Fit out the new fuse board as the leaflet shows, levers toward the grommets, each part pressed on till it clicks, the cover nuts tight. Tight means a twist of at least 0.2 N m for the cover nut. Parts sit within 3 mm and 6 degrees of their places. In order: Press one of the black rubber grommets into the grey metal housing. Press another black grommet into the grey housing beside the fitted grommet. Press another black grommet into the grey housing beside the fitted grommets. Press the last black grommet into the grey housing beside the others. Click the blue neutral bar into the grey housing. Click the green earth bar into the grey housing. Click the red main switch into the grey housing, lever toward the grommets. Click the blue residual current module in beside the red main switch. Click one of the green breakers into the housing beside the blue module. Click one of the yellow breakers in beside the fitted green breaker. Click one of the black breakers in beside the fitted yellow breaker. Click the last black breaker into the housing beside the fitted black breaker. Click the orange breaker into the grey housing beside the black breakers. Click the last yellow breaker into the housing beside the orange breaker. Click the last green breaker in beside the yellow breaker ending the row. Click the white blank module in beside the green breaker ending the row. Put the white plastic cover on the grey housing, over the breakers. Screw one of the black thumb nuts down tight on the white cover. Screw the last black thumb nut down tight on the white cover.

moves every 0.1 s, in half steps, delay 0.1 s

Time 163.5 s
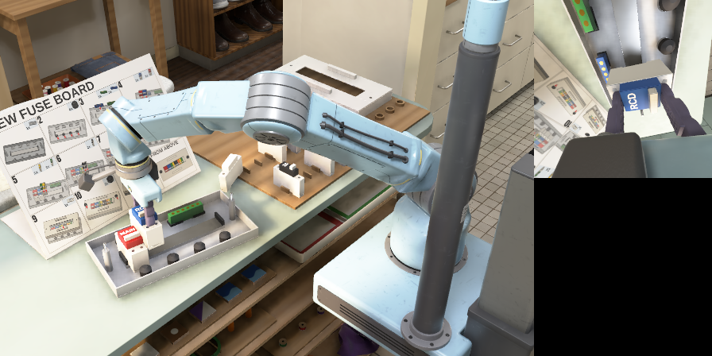C537 R433717511500600501553501415044e500637474

R500544500
R500530500
R500522500
R500518500
R500522500
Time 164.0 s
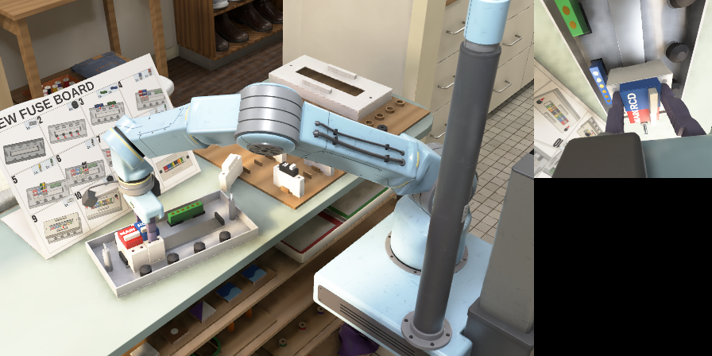C537 R433726511500600500553500415044e496642474

R500520500
hold
hold
R500506500
R500498500
R500496500
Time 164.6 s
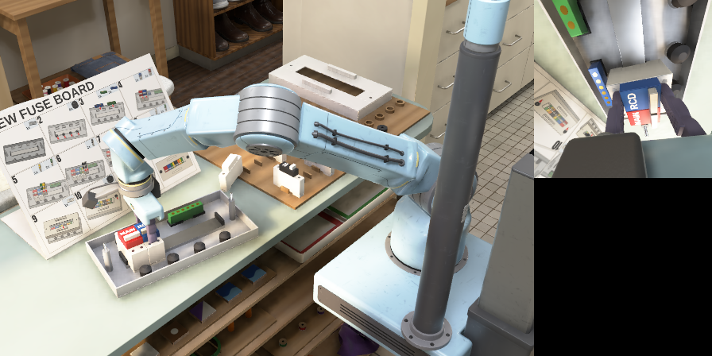C537 R433727511500600500553500415044e496642474

hold
hold
R498498500500500500515
R498498500500500500511
hold
hold
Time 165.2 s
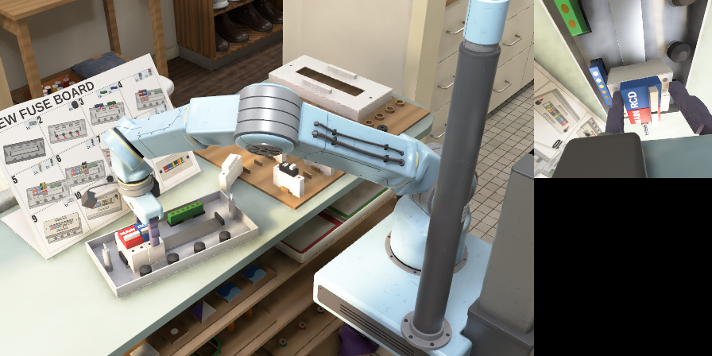C537 R433726511500600500553500415058e496642474

hold
R500500502
R500486502
R500462502
R513448513
R540452534500496500500
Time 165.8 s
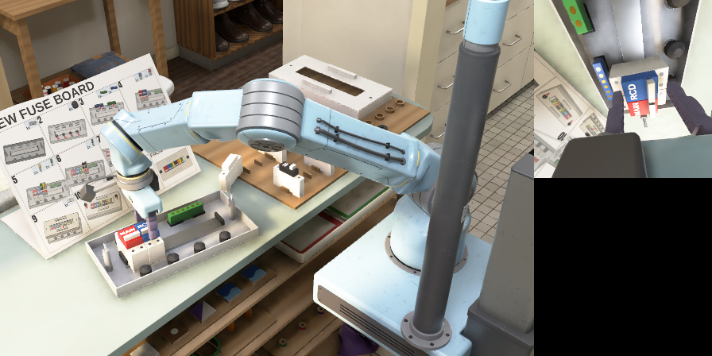C537 R433721512500600500553500415055e497640474

R566466553500494500505
R581482564500494500500e535450522
R587492566500494500500
R587498568500492500500
R587498570500492500500
